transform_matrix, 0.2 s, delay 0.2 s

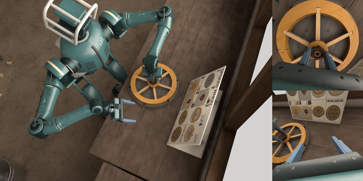R 487 -109 935, 55 55 -62, 71 -71 0, 91. L 419 133 862, -1 1 -100, 82 57 0, 41. Base. Camera 889 -318 2081, -37 25 -90, 74 66 -12
right matrix: 0.438 0.707 0.555 0.487 0.439 -0.707 0.555 -0.109 0.784 0.000 -0.620 0.935; gripper: 0.091
left matrix: -0.574 0.819 -0.006 0.419 0.819 0.574 0.006 0.133 0.008 -0.002 -1.000 0.862; gripper: 0.041
base: 0.000 0.000 0.000

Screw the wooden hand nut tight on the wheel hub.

right matrix: 0.439 0.707 0.554 0.488 0.439 -0.707 0.555 -0.109 0.784 0.000 -0.621 0.935
left matrix: -0.561 0.828 -0.006 0.420 0.828 0.561 0.006 0.133 0.009 -0.002 -1.000 0.860; gripper: 0.056
